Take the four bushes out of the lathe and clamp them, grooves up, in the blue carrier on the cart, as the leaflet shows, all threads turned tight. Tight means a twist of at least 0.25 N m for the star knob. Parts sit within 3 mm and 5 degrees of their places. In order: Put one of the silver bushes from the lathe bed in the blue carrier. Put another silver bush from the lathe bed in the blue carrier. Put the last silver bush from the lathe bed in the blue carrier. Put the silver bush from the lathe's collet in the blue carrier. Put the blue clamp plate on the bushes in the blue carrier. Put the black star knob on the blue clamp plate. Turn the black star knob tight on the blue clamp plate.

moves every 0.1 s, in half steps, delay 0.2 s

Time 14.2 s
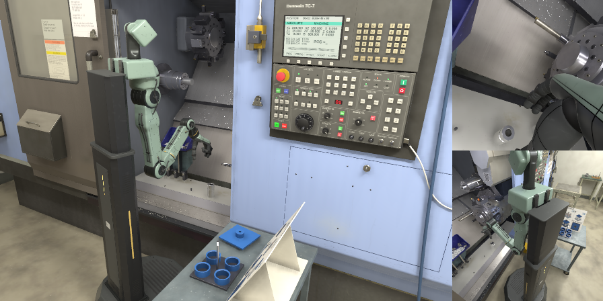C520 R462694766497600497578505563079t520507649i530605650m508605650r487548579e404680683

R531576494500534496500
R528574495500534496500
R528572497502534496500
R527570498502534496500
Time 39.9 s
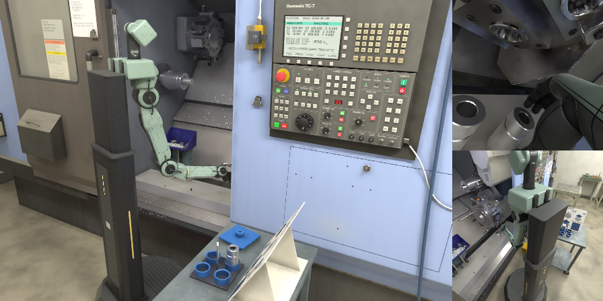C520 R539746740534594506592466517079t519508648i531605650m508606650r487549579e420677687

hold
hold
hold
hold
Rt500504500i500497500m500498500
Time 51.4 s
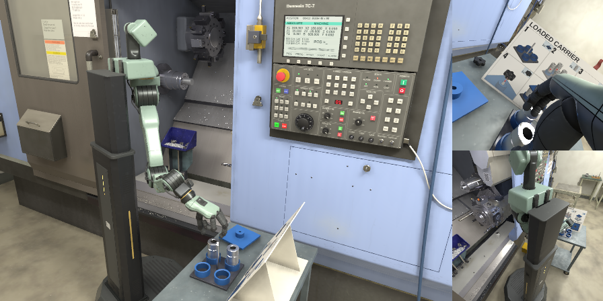C520 R487689550516599498591485463066t519513648i530598650m508598650r487549579e417668632

R490520609513476516500
R490522609513476516500
R492522610511478515500
R493524608509478515500
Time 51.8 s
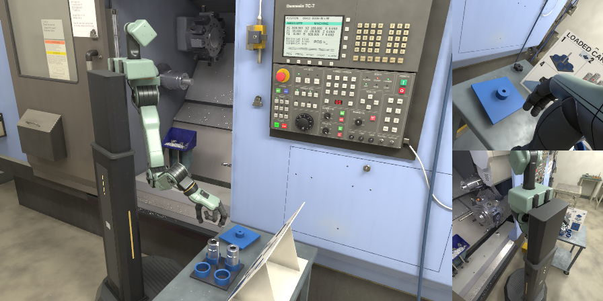C520 R484691573504600509598498481066t519513648i530598650m508598650r487549579e417671639

R493526608507478514500
R495530609504480515500
R497534610503480514500
R497538608499480513500
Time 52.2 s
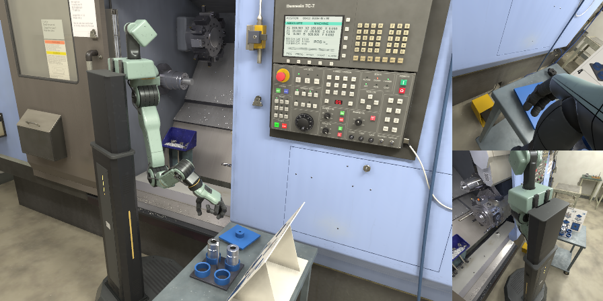C520 R481696597491599513600509497066t519513648i530598650m508598650r487549579e415675650

R498544606497482512500
R497548603495482511500
R499554600492480508500
R500558596491478507500
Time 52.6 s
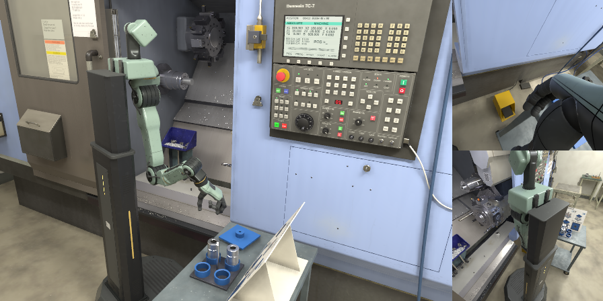C520 R480705620479597510597520511066t519513648i530598650m508598650r487549579e410679664

R499564593488478508500
R499570589486476507500
R499576584484474506500
R499580582482472506500
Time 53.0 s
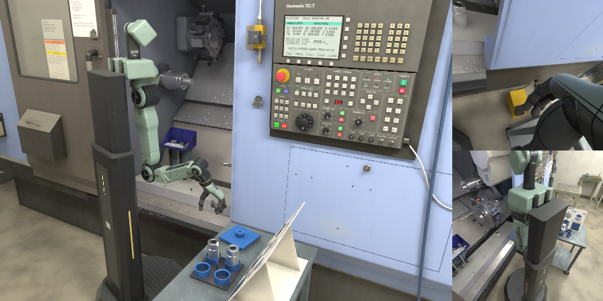C520 R480717641471596497593528524066t519513648i530598650m508598650r487549579e401680675

R497580577482470506500
R495580574482470506500
R490576574484468506500
R485568576485468504500
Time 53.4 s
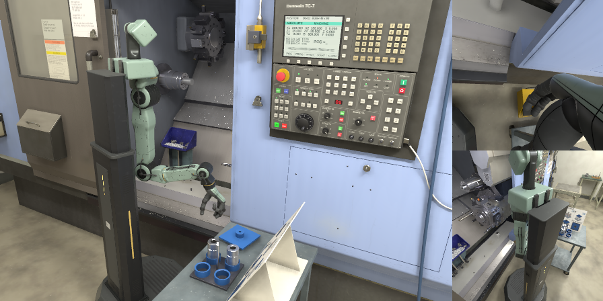C520 R479734658468592478584538539066t519513648i530598650m508598650r487549579e392680678

R479554580489470500500
R476542587493470495500
R493526593502476490500
R521510598510484487500
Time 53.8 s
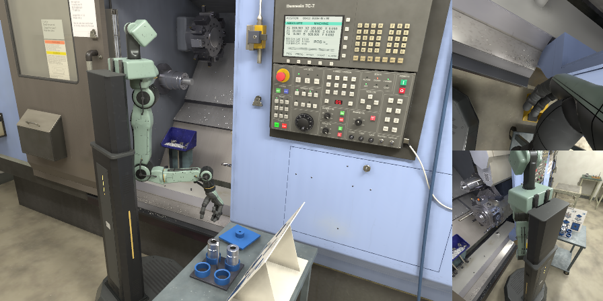C520 R476749674472587459571547552066t519513648i530598650m508598650r487549579e388679676

R546496596517490486500
R560486589522496483500
R568480579526504481500
R571476572527510477500
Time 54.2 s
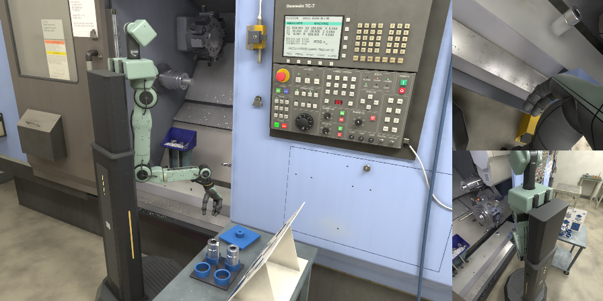C520 R480752695485590459567540563066t519513648i530598650m508598650r487549579e389679673

R572474566528516475500
R568476564525518476500
R564478558522520475500
R561480555523522473500
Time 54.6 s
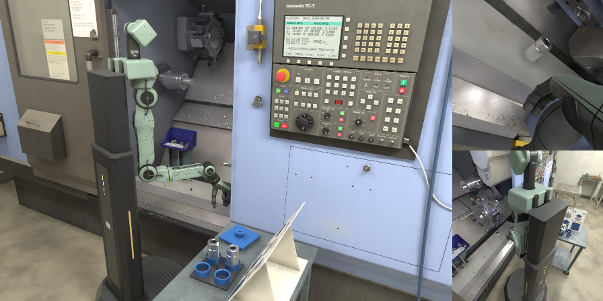C520 R495748712499597476575517564066t519513648i530598650m508598650r487549579e396680675

R561484550523524473500
R564486545520524474500
R561490541522524475500
R559492540524524475500
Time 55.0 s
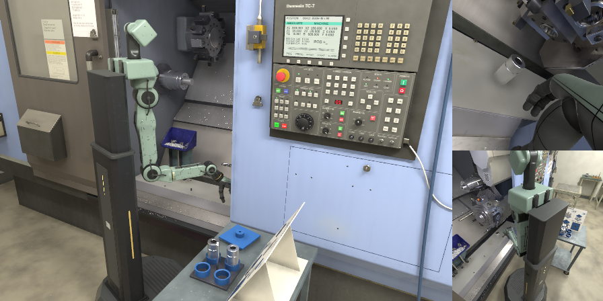C520 R509744725514599490585493552066t519513648i530598650m508598650r487549579e400680676

R550494536523522477500
R543492532523518477500
R532494522519514480500
R520498515517510486500
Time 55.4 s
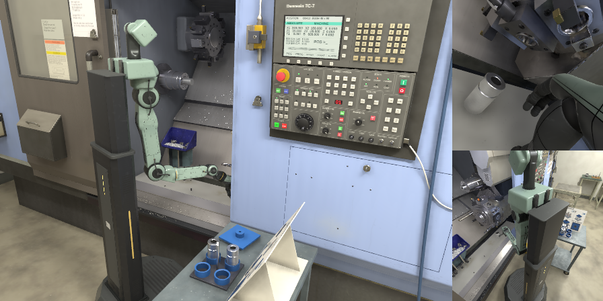C520 R522742734530595502590471533066t519513648i530598650m508598650r487549579e405680679

R511500509510506491500
hold
R502498501
hold
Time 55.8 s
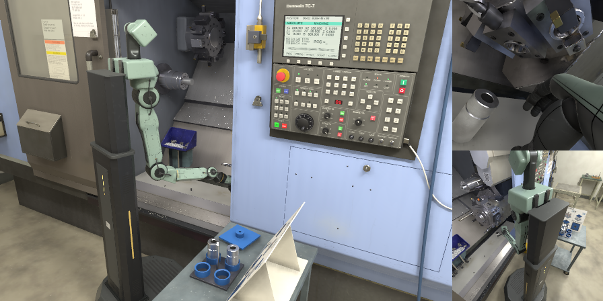C520 R527742739541591510588458522066t519513648i530598650m508598650r487549579e406680680

hold
hold
R496506520500504500500t500499500i500502500m500502500
R491512542500510500500t500495500i500505500m500505500
R488512554500512500500t500494500i500506500m500507500
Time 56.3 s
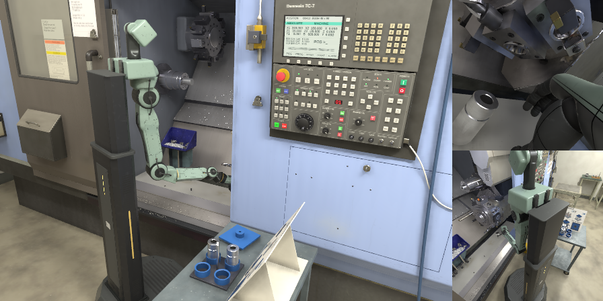C520 R527741739541591510588458522066t519513648i530598650m508598650r487549579e407680680

R486512557500512500500
R487514555500512500500
R488514554500510500500
R489514545502506501500
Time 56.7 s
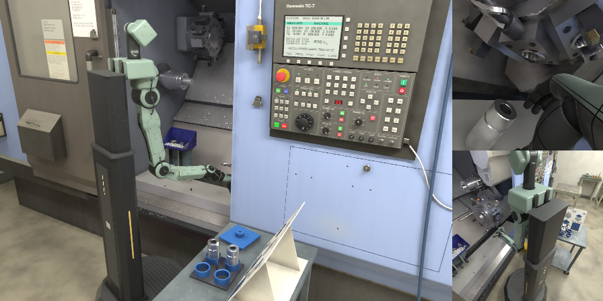C520 R525744749542591506589458515078t519508649i530604650m508605650r487549579e411679685

R494512534
R497508518
R498502506499500502500
R500500500
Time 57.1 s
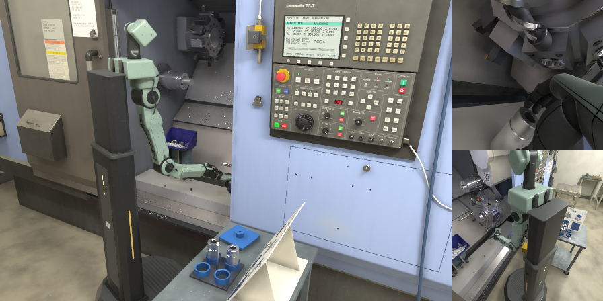C520 R523747759542590505590457509079t519507648i530605650m508606650r487549579e415677692

hold
Rt500503500i500498500m500498500
Rt500507500i500495500m500495500
Rt500510500i500491500m500491500
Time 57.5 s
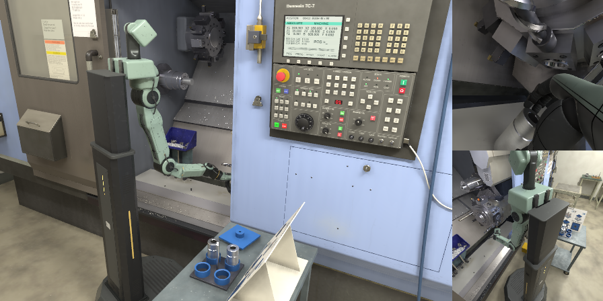C520 R523747760542591504590458510079t519507648i530605650m508606650r487549579e415677693

Rt500511500i500490500m500490500
Rt500511500i500489500m500489500
Rt500510500i500489500m500489500
Rt500509500i500489500m500489500
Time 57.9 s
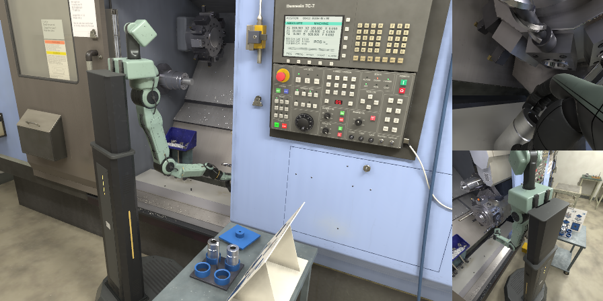C520 R523747760542591504590458510057t519518649i530594650m508595650r487549579e415677693

Rt500496500i501500500m500493500
Rt501509498i500496499m500496498r500500499
Rt502523495i499491497m499492496r500500496
R498500499t503533492i498486497m499488495
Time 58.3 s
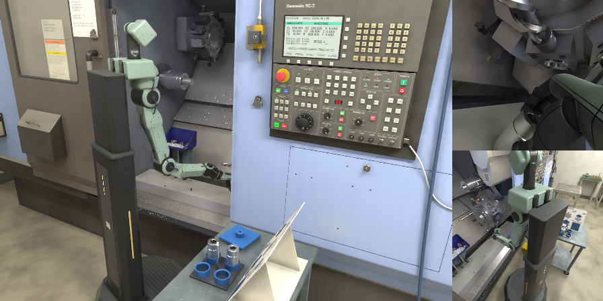C520 R523747760542591504590458510048t519520649i531588650m508587651r487549579e416677693

R491486496i498486497r500500496
R481474489t503532492i498484497m500485496r500500497
R471474486i498483497m500485496r500500497
R468484484m500485496r500501497
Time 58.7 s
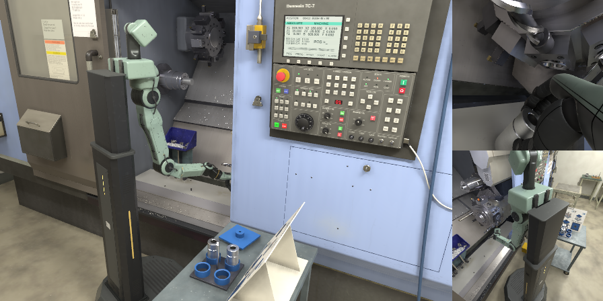C520 R521746759541591504590458510041t520526648i531586649m508586649r487549575e414678692

R478492491t502531491r500501497
hold
R500496500t502532491m500487496r500501497
R500498500
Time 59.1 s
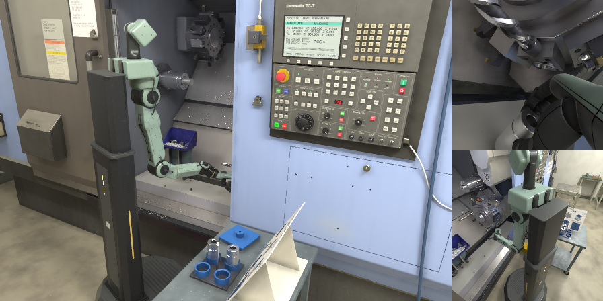C520 R516743756542591504590458510041t520525649i531585650m508585649r487550571e409679686

R497498497
R478494484496498498500t503532491r500501499
R458490467489494500500
R440486448484490502500
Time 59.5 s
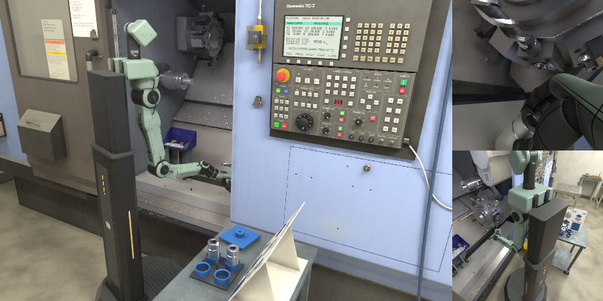C520 R515743756542591504590458510041t519525649i531584650m508585649r487551568e409679686

R434476435481488503500
R445466426481490509500
R458454425481490514500
R477446431481490518500
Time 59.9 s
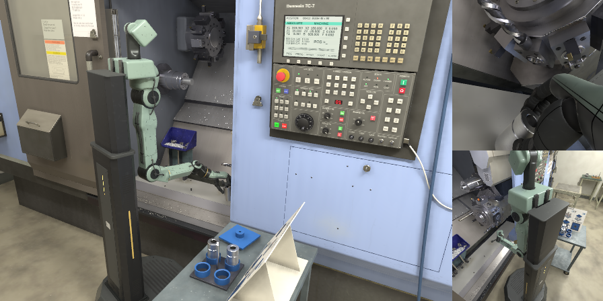C520 R502739743540592496590462522041t519525649i531584650m508585649r486552568e398680674

R493442440484492522500
R499436445487494525500
R502426444488492528500
R500416444488492532500
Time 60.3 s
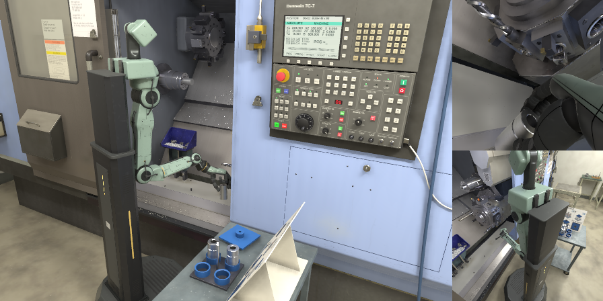C520 R497728729527595487592478532041t519525649i531584650m508585649r486552568e389679667

R491412446488492532500
R480412450488494532500
R462416451486498529500
R448422449485502524500
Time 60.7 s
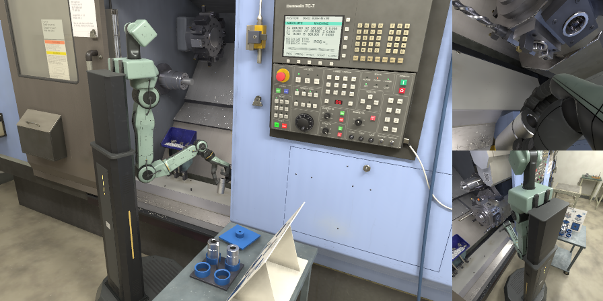C520 R494710716506598481592502539040t519525649i531584650m508585649r486552568e392680672

R441438440485508520500
R443452425483512514500
R453470412485516511500
R466484401486518507500
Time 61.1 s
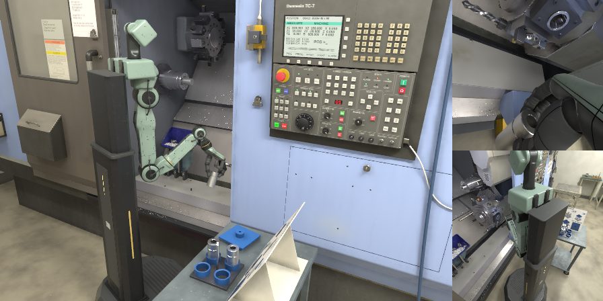C520 R482695703490595471592520535040t519525649i531584650m508585650r486552568e397680675

R488492395488520503500
R507494392489520500500
R520488391491520496500
R527480392492520494500
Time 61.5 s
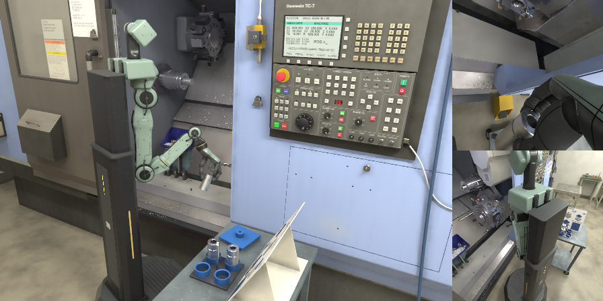C520 R476692681483592466594525521040t519526649i531584650m508585650r486552568e391680674

R528472394493520495500
R527466396496518494500
R525458395497518492500
R521454396497518492500
